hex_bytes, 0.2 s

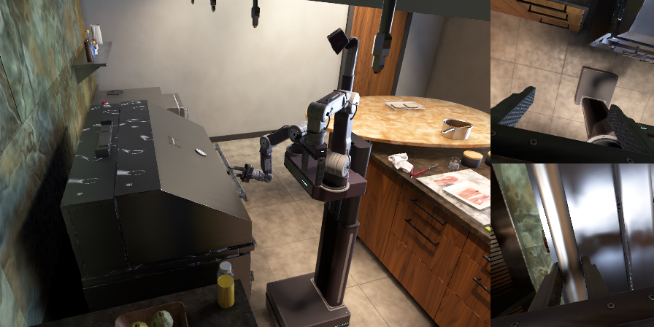R -89 1040 1847, -90 -33 -28, -31 95 -9, 29. L 266 675 1166, 0 100 0, -29 0 96, 110. Camera 2082, 0 47 88, 100 -1 0

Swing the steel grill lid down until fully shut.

7F37FD7F680080080099E800800800800800800000
